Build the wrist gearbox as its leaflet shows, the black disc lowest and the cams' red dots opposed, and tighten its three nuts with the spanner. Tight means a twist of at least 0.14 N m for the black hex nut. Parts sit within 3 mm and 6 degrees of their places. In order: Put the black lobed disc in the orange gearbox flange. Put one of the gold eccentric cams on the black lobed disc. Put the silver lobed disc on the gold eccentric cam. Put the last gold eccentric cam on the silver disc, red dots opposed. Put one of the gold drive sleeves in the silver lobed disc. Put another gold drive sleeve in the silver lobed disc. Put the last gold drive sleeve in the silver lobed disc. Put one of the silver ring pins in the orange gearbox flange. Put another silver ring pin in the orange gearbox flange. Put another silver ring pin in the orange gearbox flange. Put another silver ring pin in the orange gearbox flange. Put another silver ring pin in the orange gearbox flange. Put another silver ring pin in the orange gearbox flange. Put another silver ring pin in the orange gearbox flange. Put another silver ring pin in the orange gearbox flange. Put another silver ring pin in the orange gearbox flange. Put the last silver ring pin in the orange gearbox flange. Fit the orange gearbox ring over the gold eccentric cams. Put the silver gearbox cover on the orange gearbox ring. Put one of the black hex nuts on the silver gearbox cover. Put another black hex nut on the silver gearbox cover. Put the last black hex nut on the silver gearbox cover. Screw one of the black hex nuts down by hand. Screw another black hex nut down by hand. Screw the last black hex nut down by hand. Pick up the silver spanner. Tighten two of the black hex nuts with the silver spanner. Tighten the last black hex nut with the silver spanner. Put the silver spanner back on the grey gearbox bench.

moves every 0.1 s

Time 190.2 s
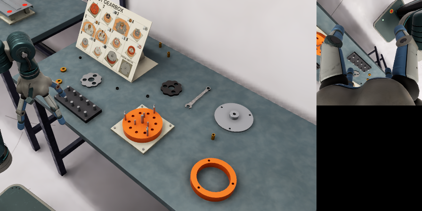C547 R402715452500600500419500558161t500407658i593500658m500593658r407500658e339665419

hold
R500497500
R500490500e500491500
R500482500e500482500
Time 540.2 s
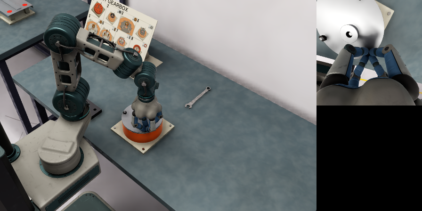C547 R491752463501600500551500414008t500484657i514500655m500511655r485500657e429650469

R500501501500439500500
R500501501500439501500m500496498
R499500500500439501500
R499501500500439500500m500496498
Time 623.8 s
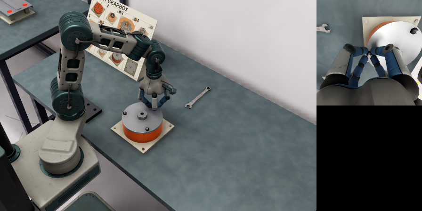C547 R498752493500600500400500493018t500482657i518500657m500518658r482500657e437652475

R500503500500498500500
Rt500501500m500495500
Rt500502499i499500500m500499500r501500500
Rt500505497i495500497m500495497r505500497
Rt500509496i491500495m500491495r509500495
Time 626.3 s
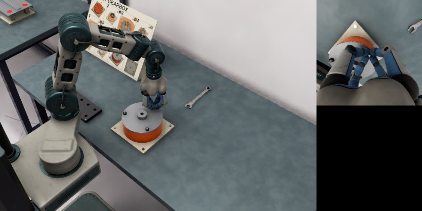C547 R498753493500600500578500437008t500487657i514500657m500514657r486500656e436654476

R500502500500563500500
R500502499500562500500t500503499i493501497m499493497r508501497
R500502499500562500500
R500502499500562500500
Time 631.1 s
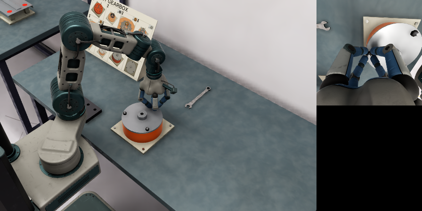C547 R498752493500600500400500491015t500483657i516500657m500517657r483500657e438652475

R500502500500500500500t500499500
Ri496500501m500496501r504500501
Ri501500501m500501501r504500501
Rt500501500i499500500m500499500r501500500
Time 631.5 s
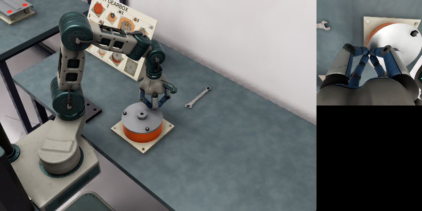C547 R498752493500600500400500491015t500482657i515500658m500515658r486500658e438652475

Rt500505499i495500497m500495497r505500497
R500503499500501500500t500507497i490500494m500490494r509500494
Rt500506497
Rt500502499i494500497m500494497r506500497
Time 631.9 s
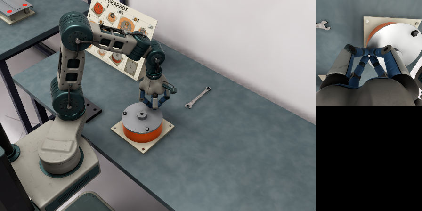C547 R498753493500600500400500491009t500486656i513500656m500513656r487500657e437652475

R500502500500514500500
R500502500500538500500
R500502500500555500500e498504503
R500502500500561500500
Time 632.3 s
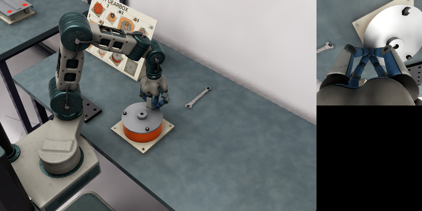C547 R498753493500600500411500545009t500486656i513500657m500514656r487500657e437653476

R500502500500562500500
R500502499500562501500
R500502499500563501500
R500502500500563500500r506500497
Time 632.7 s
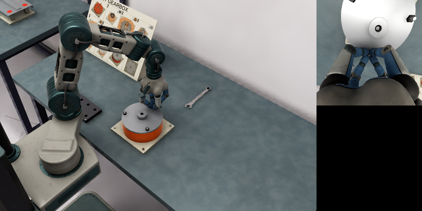C547 R498752493500600500480500598009t500485656i513500657m500513656r487500657e437653476

R500502499500562500500
R500502499500562501500m500495498
R500502499500562501500
R500502499500562500500
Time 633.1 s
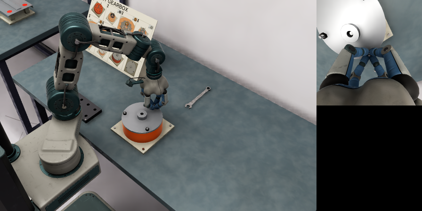C547 R498753493500600500563500577009t500485656i513500657m500513657r487500657e437654476

R500502500500563500500
R500502500500563500500
R500502500500562501500
R499502500501562500500
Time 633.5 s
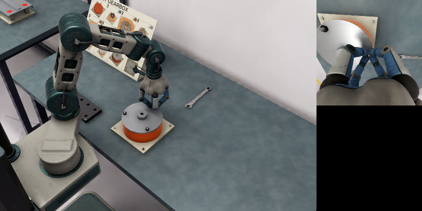C547 R498753493500600500600500499009t500485656i513500656m500513657r487500657e437654476

R499502500501562500500
R499502500500562500500
R500502500500562501500e499505502
R500501500500562500500
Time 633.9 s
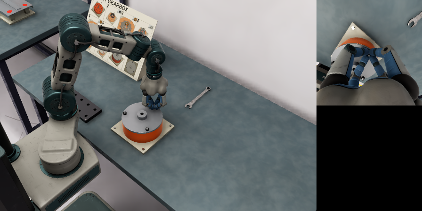C547 R498752493500600500562500421009t500485656i513500656m500513657r487500656e436655477

R499501500500562500500t500502499
R500502500500562500500
R500502500500562500500
R500502500500562500500
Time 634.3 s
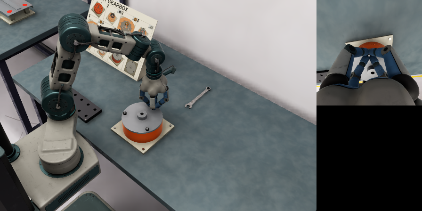C547 R498752493500600500477500403008t500486656i513500656m500513657r487500656e436655477

R500502500500562500500
R500502500500562500500
R500502500500548500500t500501500i498500499m500498499r502500499
R500502500500524500500t500501500i499500500m500501500r499500500
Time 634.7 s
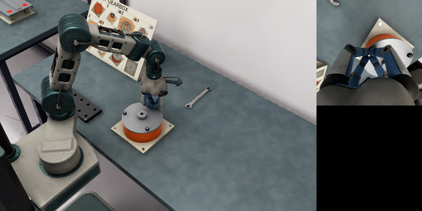C547 R498753493500600500417500445009t500486656i513500656m500513657r487500656e436655477

R500502500500507500500t500498500i502500500m500502500r498500500
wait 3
R500501500t500501500i501500500
Rm500501500r499500500
Rm500502501
hold
Ri501500501r499500501
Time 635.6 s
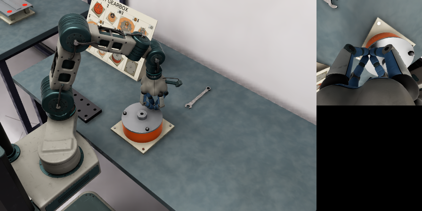C547 R498753493500600500415500447011t500485656i515500656m500515656r485500656e436655477

R500501500500496500500
R500499500500476500500
R500498500500453500500
R500498500500441500500
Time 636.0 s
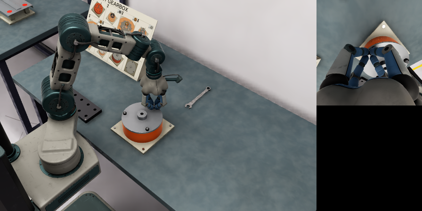C547 R498752493500600500438500421012t500485656i515500657m500516657r485500657e436655477

R500499500500439500500t500499500i502500500m500502500r498500500
R500499500500439500500t500498501e498501500
R501500499500439500500t500497501i502500500r498500500
R500500500500439500500
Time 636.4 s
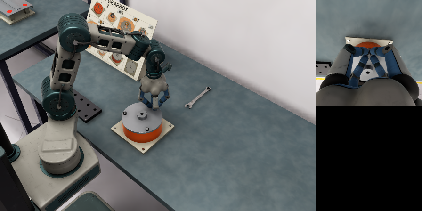C547 R498752493500600500523500403016t500483657i517500657m500517657r483500657e435655477

R501500500500439500500r499500501
R500500500500439500500i501500501m500501501
R500500500500440500500
R500500500500440500500
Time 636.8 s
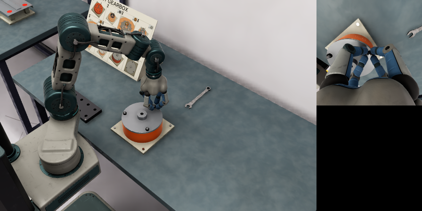C547 R498752493501600500590500457018t500482657i518500658m500518658r482500658e436654476

R500500500500439500500
R500500500500439500500e500502501
R500500500500439500500
R499500500499439500500
